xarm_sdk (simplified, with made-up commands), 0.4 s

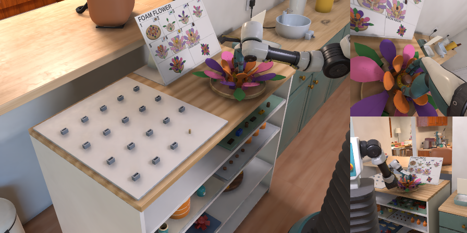R 448 -461 78, -1 0 -100, -10 -100 0, 42, tips 15 18 124, 23 75 125, 6 75 126, -10 40 63, -22 39 58. Base. Camera 796 781 774, -6 -80 -59, -100 8 -2
arm.set_servo_cartesian([447.6, -460.5, 77.5, -179.9, 0.3, -5.5])
arm.set_gripper_position(371)
arm.move_thumb(14.6, 18.3, 123.9)
arm.move_index(23.3, 74.9, 125.4)
arm.move_middle(6.3, 75.4, 125.7)
arm.move_ring(-10.0, 40.3, 63.3)
arm.move_little(-21.6, 39.1, 57.9)
base.move(0.0, 0.0, 0.0)

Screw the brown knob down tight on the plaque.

arm.set_servo_cartesian([446.5, -461.3, 78.2, -180.1, -0.1, 46.3])
arm.move_thumb(14.7, 18.4, 123.9)
arm.move_index(23.2, 75.2, 125.5)
arm.move_middle(6.3, 75.2, 125.7)
arm.move_ring(-9.9, 40.2, 66.2)
arm.move_little(-21.3, 38.9, 59.7)
base.move(0.0, -0.1, 0.0)
